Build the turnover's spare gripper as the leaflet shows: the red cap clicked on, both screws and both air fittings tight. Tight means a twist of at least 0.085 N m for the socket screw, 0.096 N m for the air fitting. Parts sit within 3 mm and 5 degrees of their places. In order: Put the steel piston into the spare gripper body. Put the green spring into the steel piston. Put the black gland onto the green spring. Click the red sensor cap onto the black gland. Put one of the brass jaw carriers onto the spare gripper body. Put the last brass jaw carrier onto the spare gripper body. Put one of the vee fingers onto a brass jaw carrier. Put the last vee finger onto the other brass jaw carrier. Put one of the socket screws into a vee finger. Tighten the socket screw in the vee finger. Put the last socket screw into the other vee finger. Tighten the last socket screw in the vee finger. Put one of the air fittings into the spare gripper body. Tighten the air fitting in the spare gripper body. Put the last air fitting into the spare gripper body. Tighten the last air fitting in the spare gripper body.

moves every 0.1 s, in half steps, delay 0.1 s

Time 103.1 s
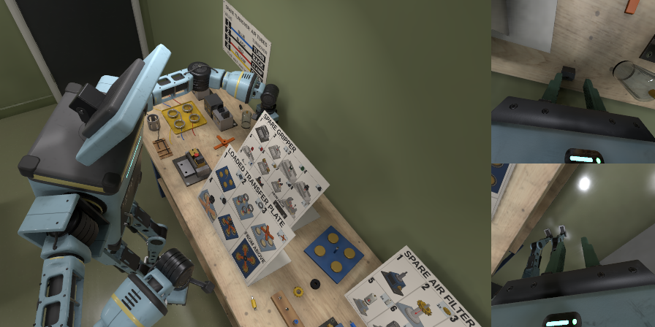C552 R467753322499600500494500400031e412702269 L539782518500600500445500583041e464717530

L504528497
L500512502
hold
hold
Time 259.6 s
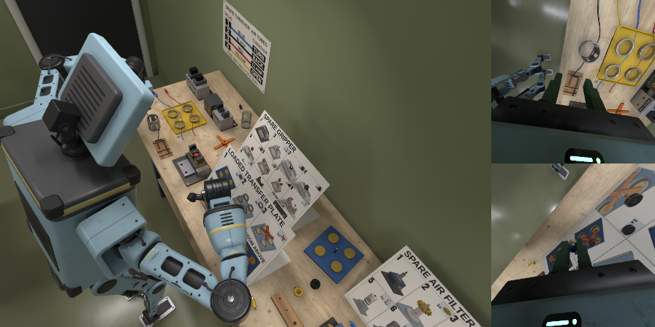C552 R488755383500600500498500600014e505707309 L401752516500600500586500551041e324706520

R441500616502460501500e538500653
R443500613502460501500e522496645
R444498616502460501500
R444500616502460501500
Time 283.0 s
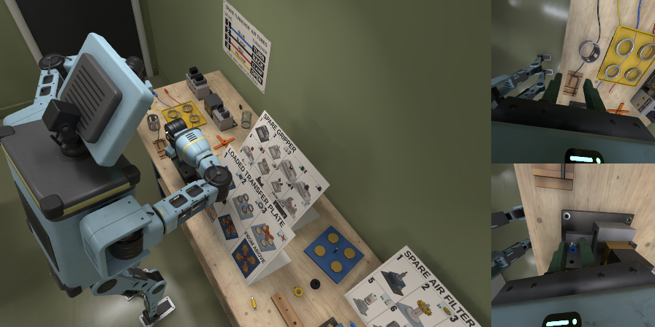C552 R446784469500600500560500580024e488725405 L401753516500600500586500551041e324705520

R500498500500388500500
R500500500500390500500
R500500500500414500500
R500500500500460500500
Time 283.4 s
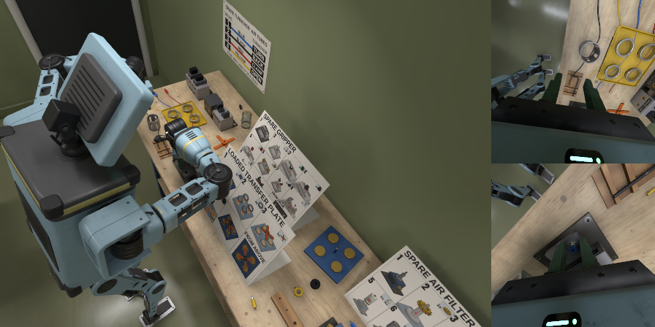C552 R446784469500600500472500596024e488722405 L401753516500600500586500551041e324705520

R500500500500490500500
hold
R500500500
R500500500500502500475
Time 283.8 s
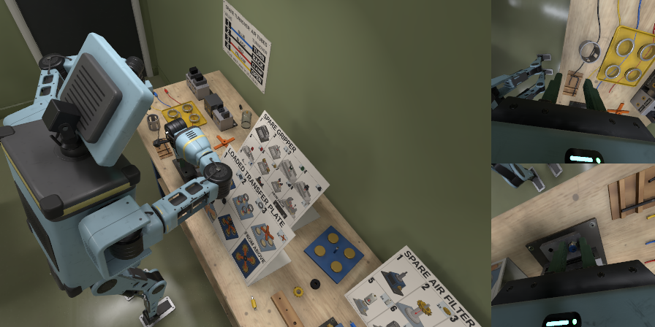C552 R446784469500600500462500593024e488722405 L401753516500600500586500551041e324705520

hold
hold
hold
R499500502500524500500
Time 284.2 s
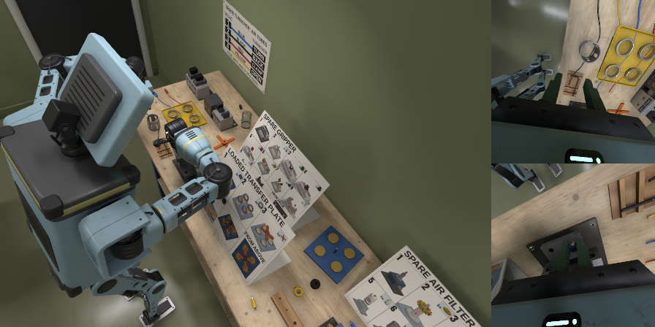C552 R446784468500600500463500593014e488722405 L401753516500600500586500551041e324705520

R499500502500570500500
R500502500500602500500
R500502500500610500500
R500502500502612501500
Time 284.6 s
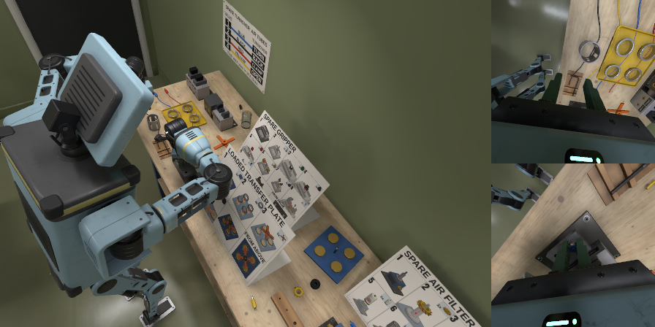C552 R446784468500600500518500598014e488724405 L401753516500600500586500551041e324705520

R499500502502612501500
R499500502500612500500
R499500502500612500500
R499500502502612501500
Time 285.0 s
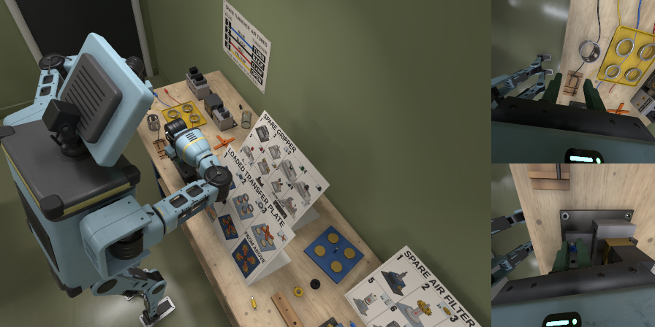C552 R446784468500600500585500552014e488727405 L401753516500600500586500551041e324705520

R499500502502612501500e496526495
R499500502500612503500
R499500502500612503500
R499500502502612501500
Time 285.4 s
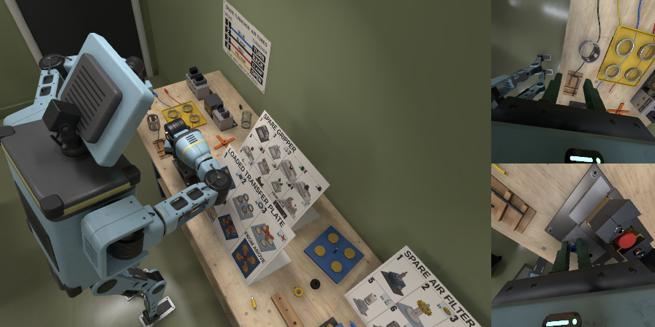C552 R446784468500600500596500471014e487732404 L401753516500600500586500551041e324706520

R499500502500612500500
R499500502499610502500
R499500502502612501500
R499500502502614501500
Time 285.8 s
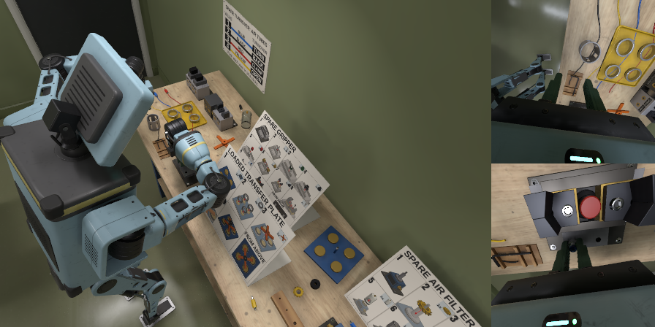C552 R446784468500600500542500409014e485736403 L401753516500600500586500551041e324706520

R499500502502612501500
R499500502499586502500
R499500502499544502500
hold
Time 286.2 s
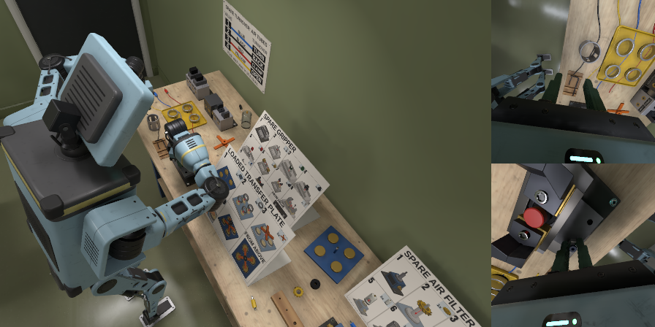C552 R446784468500600500477500403016e484739403 L401753516500600500586500551041e324706520

hold
R500500500501500498510
hold
hold
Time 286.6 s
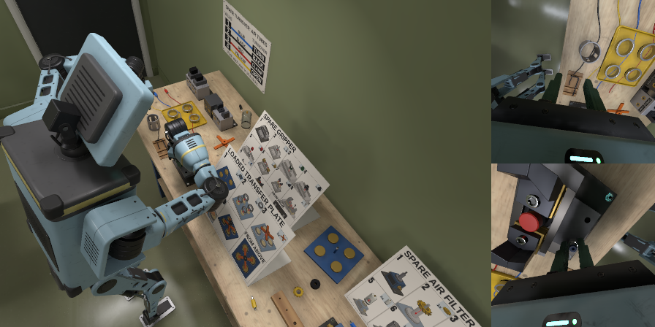C552 R446784468500600500472500404025e483740403 L401753516500600500586500551041e324706520

hold
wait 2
R500476500
R500448500e511466509
R500422500e519438512
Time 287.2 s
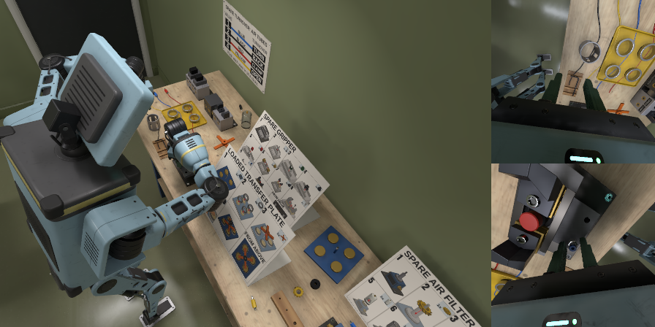C552 R446783468500600500472500404026e484739403 L401753516500600500586500551041e324706520

R502406494e527412508
R516406469500490500500e544400486
R534420440499480502500e560404455
R549454414499470502500e568444428
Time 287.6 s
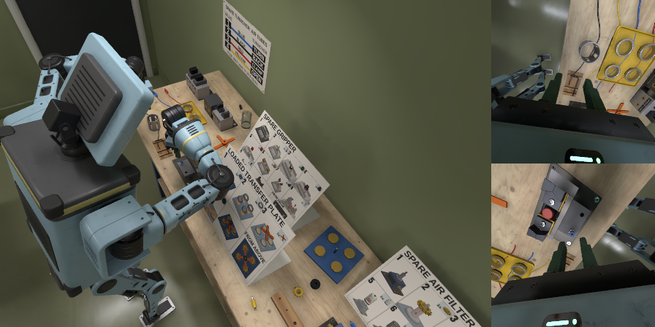C552 R448762464501600501477501403026e493716401 L401753517500600500586500551041e324705520

R558482396499464502500
R561500388499462502500
R564500388500460500500
R561502388498460499500
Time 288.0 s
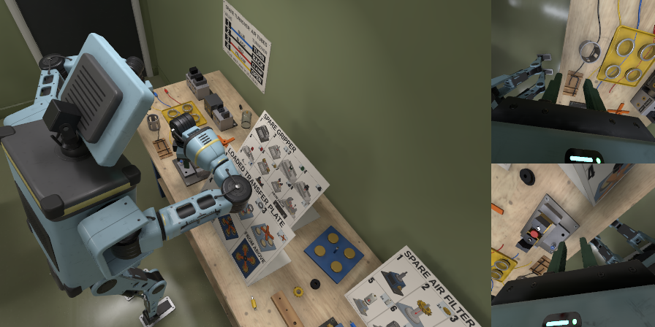C552 R459757445500600501499501400026e505715384 L401753516500600500586500551041e324706520

R562502386498460499500
R560502390497462500500
R561504388497462500500
R562502386498462499500
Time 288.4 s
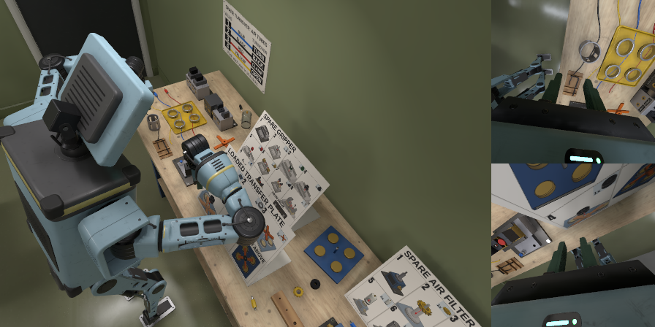C552 R474757418500600500532500405026e514715349 L401753516500600500586500551041e324706520

R561502388500462500500e488486349
R563500389500460500500
R563500389498460499500
R561502388498462499500
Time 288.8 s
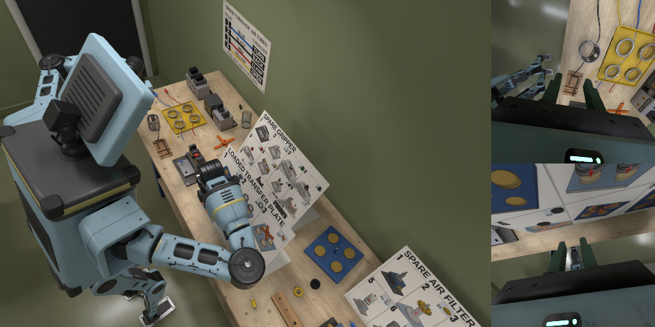C552 R485757396500600501555501416026e511713324 L401753516500600500586500551041e324706520

R563502389498462499500
R567500393498458499500
R572500397498456499500
R577500400500456500500
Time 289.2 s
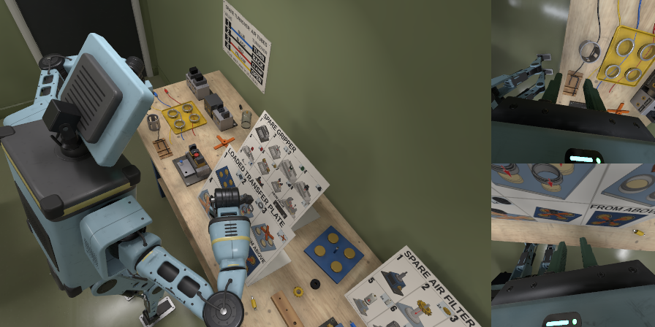C552 R501758369500600500580500439026e492707291 L401753516500600500586500551041e324706520

R580500403500454500500
R583500405498454499500
R583500405500454497500
R583500405500452497500e470494480
